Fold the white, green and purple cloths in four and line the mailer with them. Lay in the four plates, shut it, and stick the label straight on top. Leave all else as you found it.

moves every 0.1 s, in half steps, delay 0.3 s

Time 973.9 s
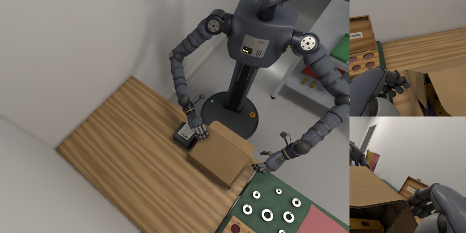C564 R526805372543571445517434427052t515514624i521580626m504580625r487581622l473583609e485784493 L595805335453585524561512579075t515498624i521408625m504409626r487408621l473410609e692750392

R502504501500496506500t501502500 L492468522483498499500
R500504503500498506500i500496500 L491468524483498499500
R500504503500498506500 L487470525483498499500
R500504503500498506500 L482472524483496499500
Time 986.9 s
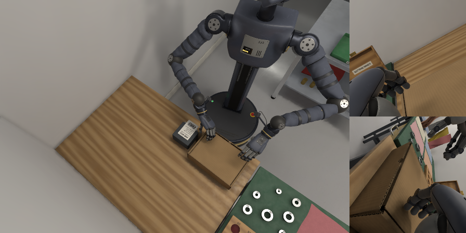C564 R528822377478586454577486437052t515514624i521580626m504580625r487581622l473583609e484782484 L577801346465593488558531575074t515498625i521409625m504409626r487408621l473409608e686760392

R500506500
R500506500
hold
R500504500
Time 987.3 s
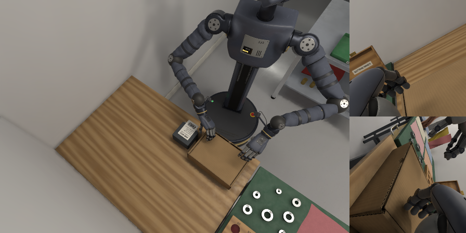C564 R528823378478586454577486437052t515514624i521580626m504580625r487581622l473583609e484782484 L577801346465593489558531575074t515498625i521409625m504409626r487408621l473409608e686760392

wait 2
R501494498t500506500i500494500m500494500r500494500l500493500
R503482500t500512500i500488500m500488500r500488500l500487500
R504464501i500488500m500489500r500488500
R503456505t501507499i500496499m500498500r500494500l500496500
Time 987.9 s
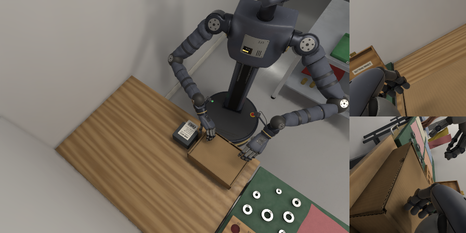C564 R528823378478586454577486437051t515514624i521580626m504580625r487581622l473582609e484782484 L577801346465593488558531575074t515498625i521409625m504409626r487408621l473409608e686760392

R504462511499498504500t500501500i500497500m500498500r500497500l500499500
R504476514501496508500t500504499i500496499r500499500
R504484517503494515500t501515496i500489498m500494499l500499500
R503488518503490521500t500503500i500498500m500499500
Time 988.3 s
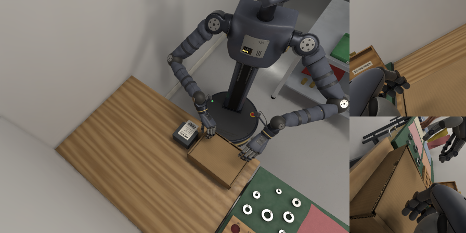C564 R529816378478586454577486437029t515526624i521569625m504570625r487569622l473571609e483781484 L577801346465593489558531575074t515498625i521409625m504409626r487408621l473409608e686760392

R502490523503488524500t500496501i500504501
R504490527504486529500t499492502
R504492527504486532500
R502494525506486534500
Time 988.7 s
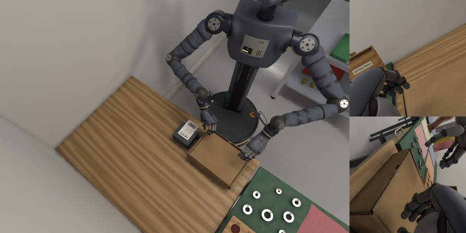C564 R530812382470583454581497442017t516533623i521563625m504566625r487568622l473570609e481779483 L577801346465593489558531575074t515498625i521409625m504409626r487408621l473409608e686760392

R501496524506486534500
R501498524504486532500
R500500521504486529500
R499502520504488527500
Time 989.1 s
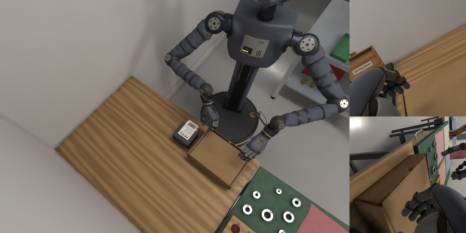C564 R530810388455576453585520451026t515527624i521567625m504568625r487568622l473570609e480777480 L577801346465593488558531575074t515498625i521409625m504409626r487408621l473409608e686760392

R500502521505488525500
R500502521505488525500
R500504521504488527500
R500506521504488527500
